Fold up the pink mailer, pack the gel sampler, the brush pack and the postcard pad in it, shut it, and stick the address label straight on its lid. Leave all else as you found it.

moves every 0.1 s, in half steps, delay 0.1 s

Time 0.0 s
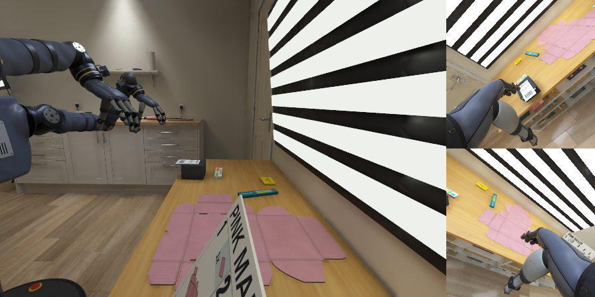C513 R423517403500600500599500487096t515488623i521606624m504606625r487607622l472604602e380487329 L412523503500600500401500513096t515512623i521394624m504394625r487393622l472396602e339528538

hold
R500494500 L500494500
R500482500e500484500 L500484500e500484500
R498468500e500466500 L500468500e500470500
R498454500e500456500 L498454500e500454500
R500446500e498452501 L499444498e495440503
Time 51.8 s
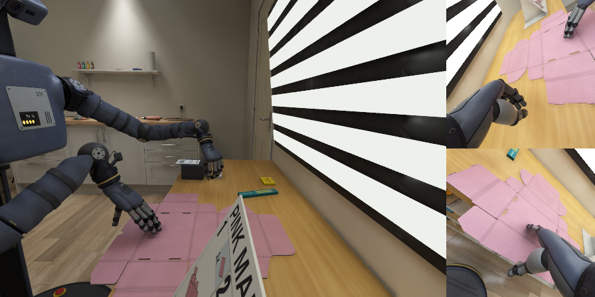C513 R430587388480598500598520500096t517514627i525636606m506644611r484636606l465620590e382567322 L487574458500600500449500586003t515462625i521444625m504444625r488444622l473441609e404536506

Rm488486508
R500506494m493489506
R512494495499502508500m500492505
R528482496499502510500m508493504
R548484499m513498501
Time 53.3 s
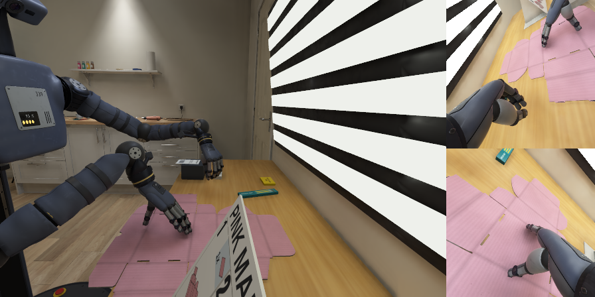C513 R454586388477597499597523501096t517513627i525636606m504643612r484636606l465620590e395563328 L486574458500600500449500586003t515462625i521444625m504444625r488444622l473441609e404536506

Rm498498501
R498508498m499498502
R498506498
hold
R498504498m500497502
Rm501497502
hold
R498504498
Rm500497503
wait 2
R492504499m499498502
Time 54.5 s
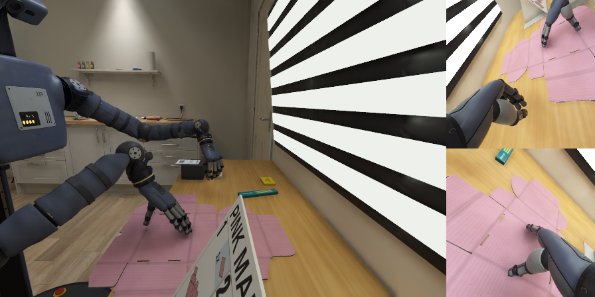C513 R454586388478597499597522501096t517514627i525636606m505642612r484636606l465620590e395563327 L487574458500600500449500586003t515462625i521444625m504444625r488444622l473441609e404536506

R484504499
R478504498m498497502
R476502498m498495503
R474502500
R474504500m500494503
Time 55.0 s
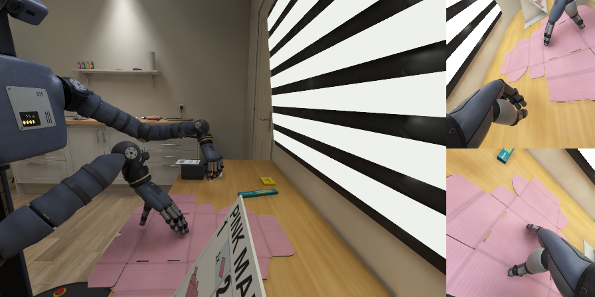C513 R450586387477597499597523501096t517514627i525636606m503643611r484636606l465620590e393563327 L487574458500600500449500586003t515462625i521444625m504444625r488444622l473441609e404536506

R478504500m501495503
R480502497m503495504
Rm504496504
R494504498m504497504
hold
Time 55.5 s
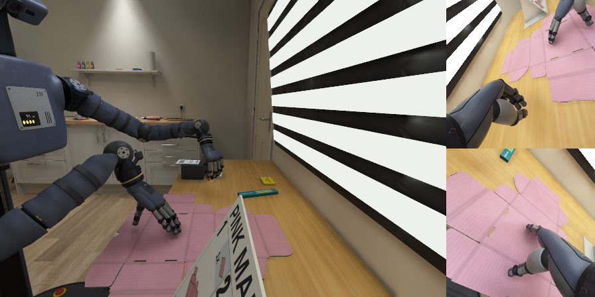C513 R446586387477597499597523500096t517514627i525636606m505642612r484636606l465620590e391565326 L487574458500600500449500586003t515462625i521444625m504444625r488444622l473441609e404536506

Rm502497503
Rm501497503
Rm499497502
Rm498497501
R494504500m497498500
R490502501m497498500
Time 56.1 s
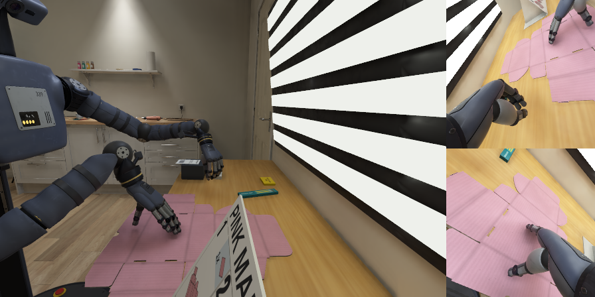C513 R445586387477597499597523500096t517514627i525636606m504643611r484636606l465620590e390565326 L487574458500600500449500586003t515462625i521444625m504444625r488444622l473441609e404536506

R488500501
R486500501m500496503
R486502501m502497504
R486502501m504496505
R486502501m506495506
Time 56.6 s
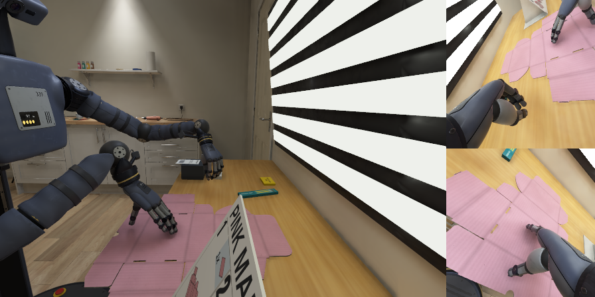C513 R443586388477597499597523500096t517514627i525636606m503643611r484636606l465620590e389565326 L487574458500600500449500586003t515462625i521444625m504444625r488444622l473441609e404536506

R486502503m506494506
R486502503m505493505
R486502503m502495503
R486502501m498501498
R488502501m494503496
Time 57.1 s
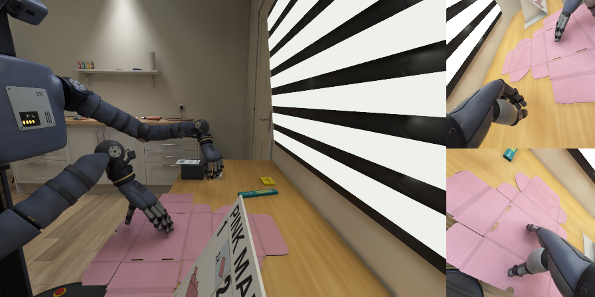C513 R440586388477597499597523500096t517514627i525636606m508642613r484636606l465620590e388566326 L487574458500600500449500586003t515462625i521444625m504444625r488444622l473441609e404536506

Rm491503495
Rm490500498
Rm495498501
Rm502497503
Rm506498503
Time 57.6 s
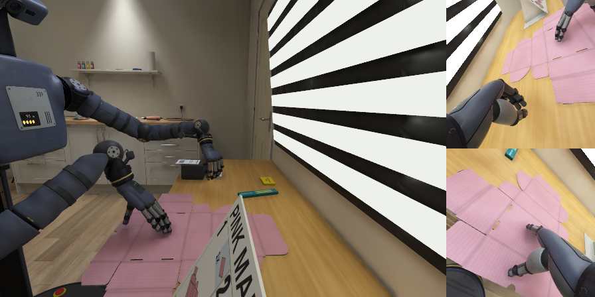C513 R438586388476597499597524501096t517513627i525636606m498644609r484636606l465620590e387566326 L487574458500600500449500586003t515462625i521444625m504444625r488444622l473441609e404536506

Rm509498504
R500496500t495477497i498487510m506473515r503476514l504491508 L498500498
R498480500502500494500t498474496i496470518m502460514l507488510 L491496489500502500500
R496466496501498488500t498478496m500457512 L484490477500504500500
R495464480501496482500t501490498m499472503r501488504 L478488470500504500500
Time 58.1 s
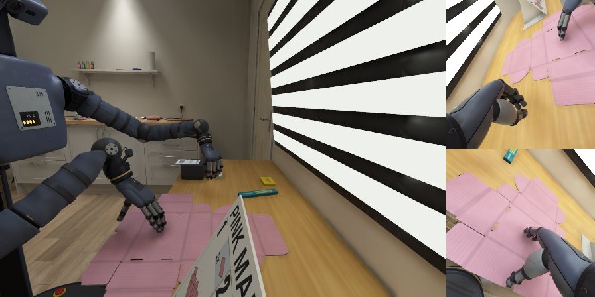C513 R438582388481598500598519501096t515491624i522611622m505607625r487614619l471609599e387566325 L485573455500600500451500587003t515462625i521444625m504444625r488444622l473441609e403537506

R494468466502494476500m499496501l501496503 L473490466500504500500
R487478457502494474500m499506500 L473492462500506500500
R483486457502492474500m500509500 L473496458500506500500
R482494467502492472500 L473500454500506500500
R480498477504492470500 L472502452500506500500
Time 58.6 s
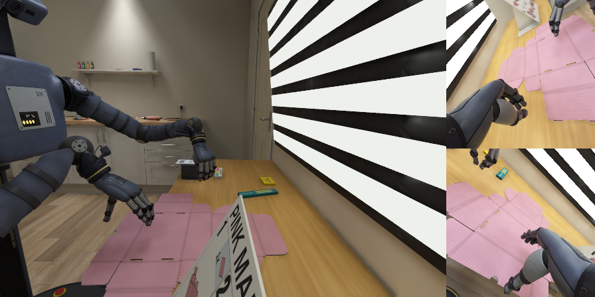C513 R436577379503600501600497507096t515488623i521606624m504605626r487607621l472605602e381564313 L478572446500600500454500589003t515462625i521444625m504444625r488444622l473441609e402538506

R479500483506494468500 L474504450500508500500
R479500483506494466500 L474506448500508500500
R477500486504492466500e442478444 L472508444498508500500
R475502490504492466500 L474510444498508500500
R477502494506492466500 L476510444500508500500
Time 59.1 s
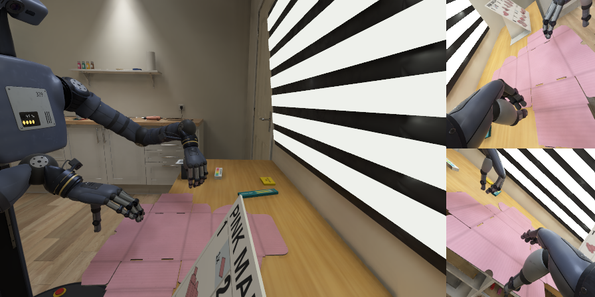C513 R432576375533594505593467513096t515488623i521606624m504606626r487607621l472605602e365560297 L471573432500600500461500592003t515462625i521444625m504444625r488444622l473441609e403541502

R478504496506492466500 L478510445500508500500
R478508496506494468500 L482512445500506500500
R478512496508494467500 L484516447500506500500
R480518497508494467500e459480481 L484516449500506500500
R482522499508494467500 L484518451500506500500
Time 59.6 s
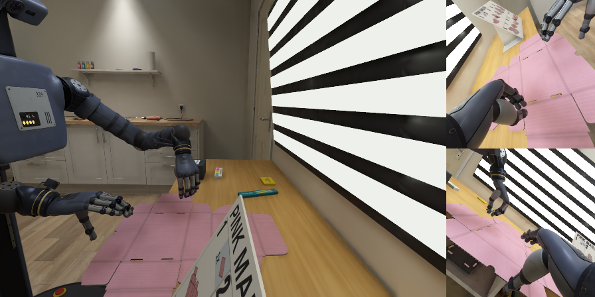C513 R426578374562577514576436515096t515488623i521606624m504606626r487607621l472605602e347553288 L465577416500600500467500595003t515462625i521444625m504444625r488444622l473441609e405546494

R486524499506494471500 L487520453500506500500
R494526498504494476500 L489520455
R514526501503496484500 L491520457500504500500
R534526502 L493520458500504500500
R548524503 L493518464500504500500
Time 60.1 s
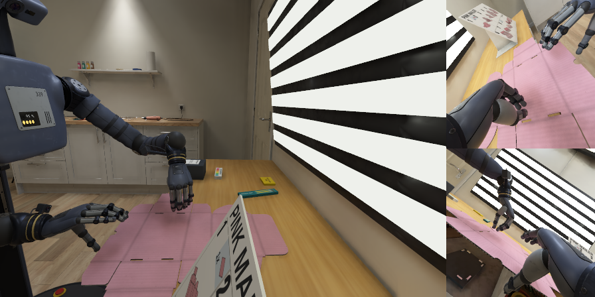C513 R427584374574564519562423516096t515488623i521606624m504606626r487607621l472605602e344553288 L462582405500600501471499596003t515462625i521444625m504444625r488444622l473441609e407548487

R550522502 L494516468498504500500
R532514502 L497510482
hold
R500500500
hold
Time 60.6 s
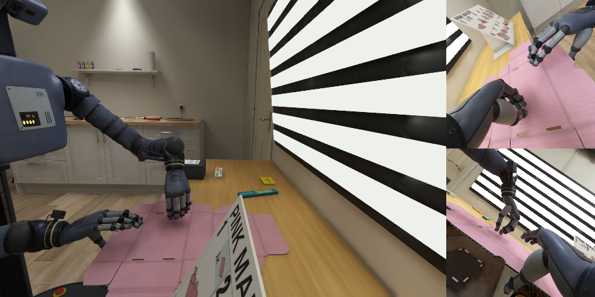C513 R435588374574564519562423516096t515488623i521606624m504606626r487607621l472605602e349556291 L461585400499600500473500596003t515462625i521444625m504444625r488444622l473441609e407550483

L500500500
L500502500
L498510500
L498518500
L500522502
L500520502
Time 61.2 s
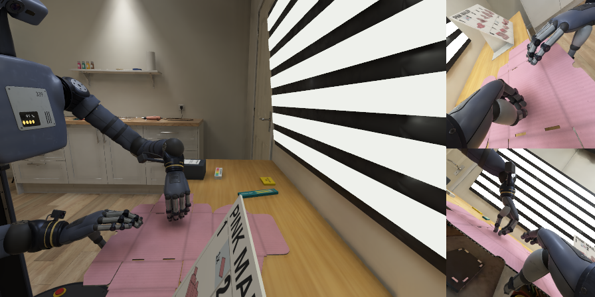C513 R435588374574564519562423516096t515488623i521606624m504606626r487607621l472605602e349556291 L461587400500600500473500596003t515462625i521444625m504444625r488444622l473441609e407551483

L498518502
hold
L500514500
Lt500501500
L500512500
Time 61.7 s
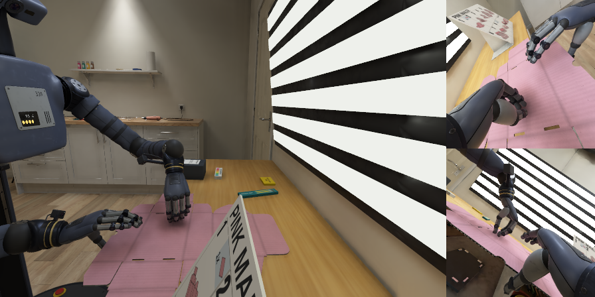C513 R435588374574564519562423516096t515488623i521606624m504606626r487607621l472605602e349556291 L461587400500600500473500596003t515462625i521444625m504444625r488444622l473441609e406551483

L500510502
hold
hold
hold
Li500501500
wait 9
R506492500
R510482497
R510474497
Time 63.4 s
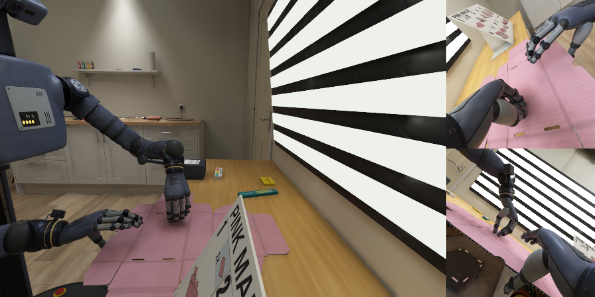C513 R435587374574564519562423516096t515487623i521606624m504606626r487607621l472605602e349556291 L461587400500600500473500596003t515462624i521444625m504444625r488444622l473441609e407551483

R510472497
R508468499500500502500t500502501 Li500499500
R508464499500500504500t500503501 L498512502
R510460501499502508500t500505502 L498512502
R514460501497504512500e524498496
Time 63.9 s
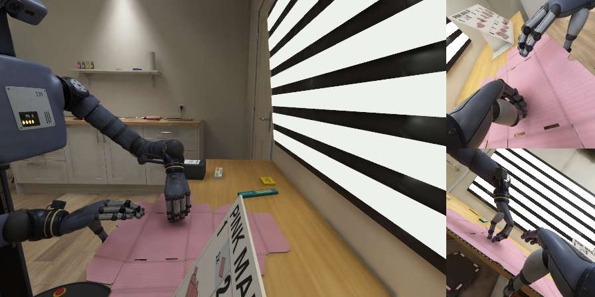C513 R437580374573565519563424516096t515484621i521606624m504606626r487607621l472605602e350555289 L462587399500600499473501596002t515461624i521444625m504444625r488444622l473441609e407551483

R520466501495506516500t500507503
R526474502495506520500t501508503 Lt501503500
R530478504496506524500t501508503 L496512504t501503501
R530484504494506527500t501508503
R528490504494506527500
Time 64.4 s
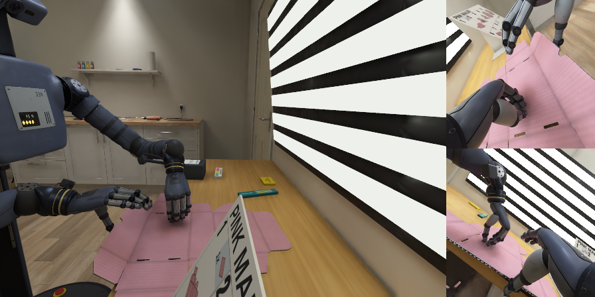C513 R442572374561578513577438515096t515485622i521606624m504606626r487607621l472605602e361556291 L462587399500600499473501596002t515461624i521444625m504444625r488444622l473441609e407551483

R528494504494506527500t501508503 Lt501503501
R530496502496506524500t501507502 Lt501504501
R530498502496506524500
R530500502496506524500
R532502502496506524500 L498510502t502504501
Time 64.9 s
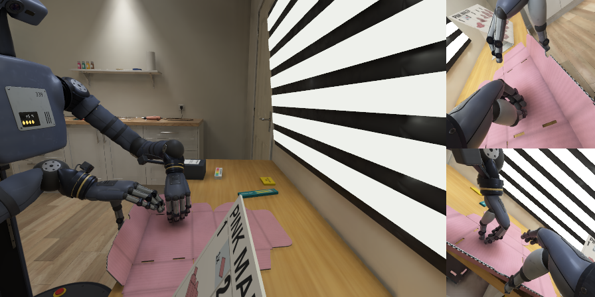C513 R448571374543590507589456513096t514489623i521606624m504606626r487607621l472605602e372557295 L462588400500600499473501596003t514462624i521444625m504444625r488444622l473441609e406551483

R532504500496506522500t502505502e552496522
R532504502498506522500
R532506502497506518500t503505502 Li500500501
R532508502499506516500 L498512502t503503501
R532510502499504514500t504505502
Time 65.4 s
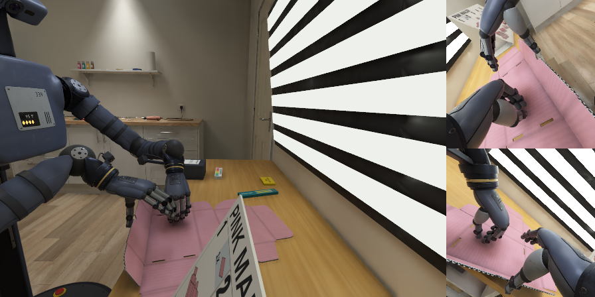C513 R455572374525597503596475510096t513488623i521606624m504606626r487607621l472605602e384557301 L462587400500600500473500596004t514463624i521444625m504444625r488444622l473441609e407551483

R530510500499504510500
R520510501498504506500t504507502 Lt503501501i500499500
R510510499500502502500
Rt503509503
Lt504501501
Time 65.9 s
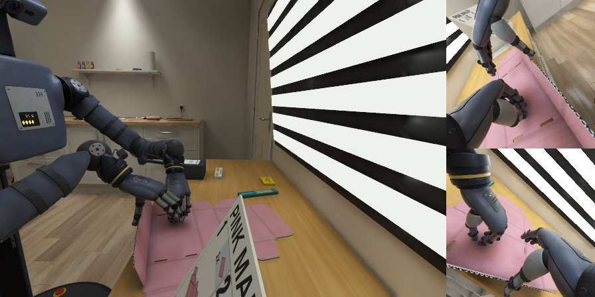C513 R459573374516599502598483508096t515485621i521606624m504606626r487607621l472605602e389556304 L462587400500600499473501596004t514463625i521445626m504444625r488444622l473441609e407551483

Rt503508502 Lt504501501
Rt502506501
Rt502504501
R504506500t501503501 Lt504501500
L496512500
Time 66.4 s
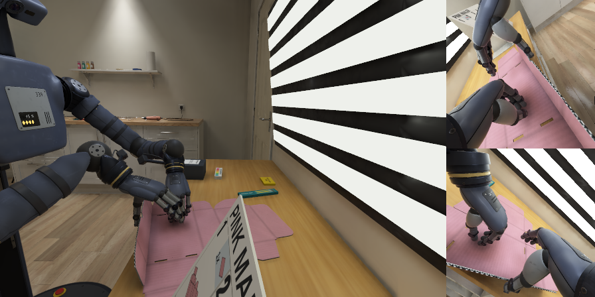C513 R459573374517599502598483508096t516489623i521606624m504606626r487607621l472605602e389556304 L462587400500600500473500596003t515463625i521444626m504444625r488444622l473441609e407551483

hold
Rt501505502
Rt500505502 Lt504500500
hold
Li500500499
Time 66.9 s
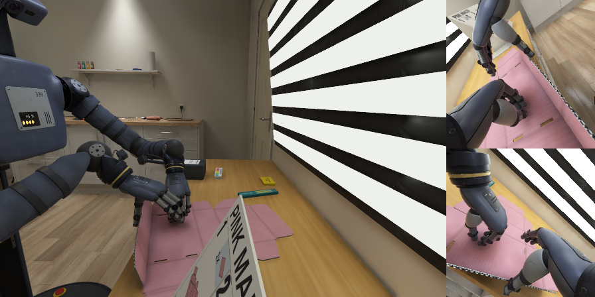C513 R459573374517599502598483508096t515486622i521606624m504606626r487607621l472605602e389556304 L462587400500600500473500596004t515463625i521444626m504444625r488444622l473441609e407551483

Rt501507502 Lt504500500
L498516500
Rt501507502 L498520500
L498526500i500500501
L496528500
L496530500
Lt504499501
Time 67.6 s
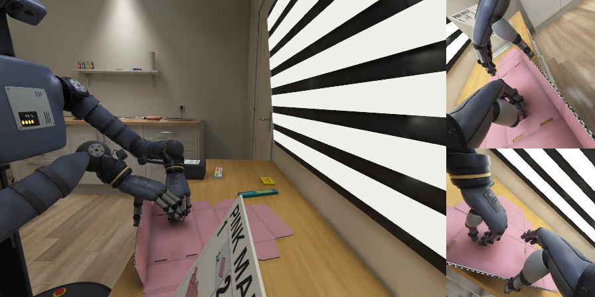C513 R459573374517599502598483508096t515489623i521606624m504606626r487607621l472605602e389556304 L462587400501600499473501596004t515463624i521445625m504444625r488444622l473441609e407551482

L496532502
Li501499500
Lt503499500i501499500
hold
Rt502505501 Lt503499500
Li499500500
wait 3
R512506501t502505501
R518508505500500500500
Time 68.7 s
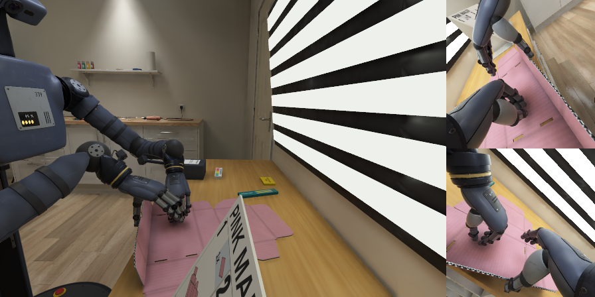C513 R459573374517598502598483508096t515490623i521606624m504606626r487607621l472605602e389556304 L462587400501600500473500596003t515462625i521444625m504444625r488444622l473441609e407551482

R523508506500498500500t501504501
R523508508500496500500t501502500 Lt503499500
R525506508500496500500t501501500
R527504508500496500500 Li501499500
R529502508500496500500
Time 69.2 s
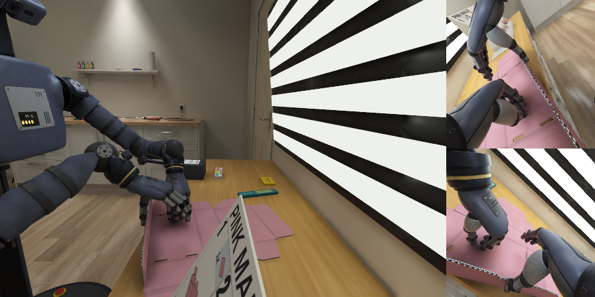C513 R464574376517598502598483511096t515490623i521606624m504606626r487607621l472605602e391556306 L462587400501600500473500596003t515462625i521445625m504444625r488444622l473441609e407551482

R529502508500494500500
R527504508
R527506506500496500500
R525506506 Lt502499500
R520506505500498500500 Li499500500
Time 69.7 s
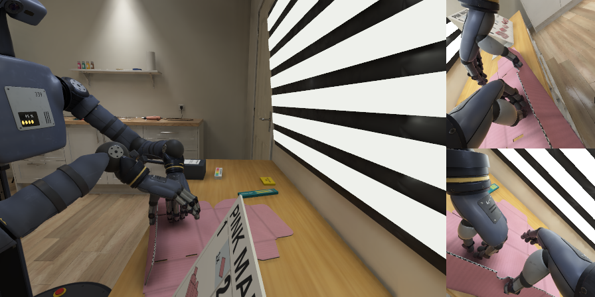C513 R469574378517599502597483517096t516488622i521606624m504606626r487607621l472605602e395555308 L462587400501600500473500596003t515462624i522444625m504444625r488444622l473441609e407551482

R514506503
hold
hold
hold
hold
Rt500504501
hold
Li501500500
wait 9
R496502496500498502500
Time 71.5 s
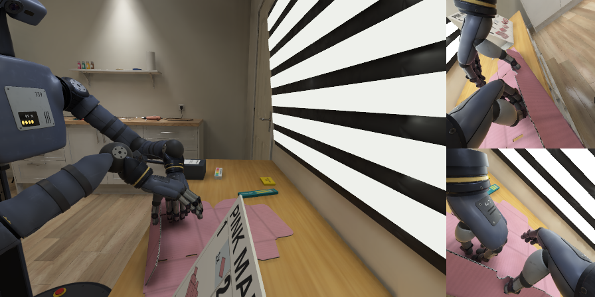C513 R470574378517598503597483517096t515488622i521606624m504606626r487607621l472605602e395555308 L462587400501600500473500596003t515462624i522444625m504444625r488444622l473441609e407551482

R485500493500496504500
R477504490500494506500t500504500
R473510490501494508500e488492477 Li499500500
R471518492499494508500
R471522494498492506500
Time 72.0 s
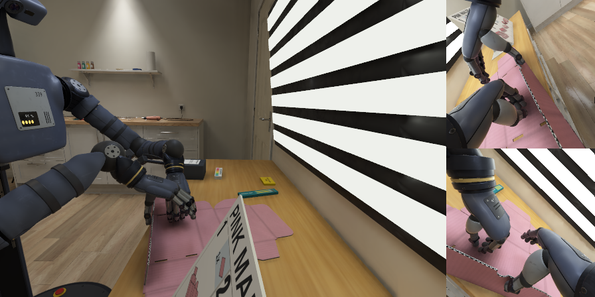C513 R465574377514599503597486521096t516491623i521606624m504606626r487607621l472605602e393554305 L462587400501600500473500596003t515462624i521444625m504444625r488444622l473441609e407551482

R475522494498494504500
R484520495500494504500
R492516497
Lt502500500
hold
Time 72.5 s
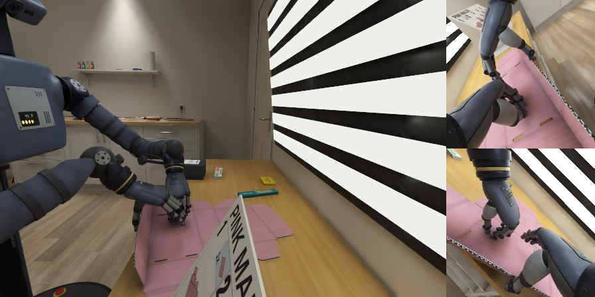C513 R458578376510599503596490527096t516492622i521606624m504606626r487607621l472605602e389554301 L462587400501600500473500596003t515462624i521444625m504444625r488444622l473441609e407551482

hold
Li501500501
hold
R508506499
R510506499
L496532502502502502500i500498500
Lt501498500
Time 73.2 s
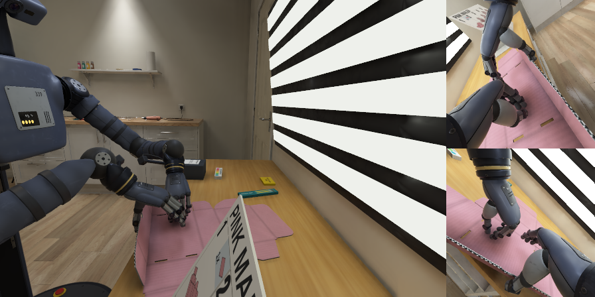C513 R459579376510599503596490527096t516492622i521606624m504606626r487607621l472605602e390554301 L462587400501600499473501596003t516463624i521446626m504444625r488444622l473441609e407551482

Li500497500
Lt501498501
L496532500
hold
Li500501500
hold
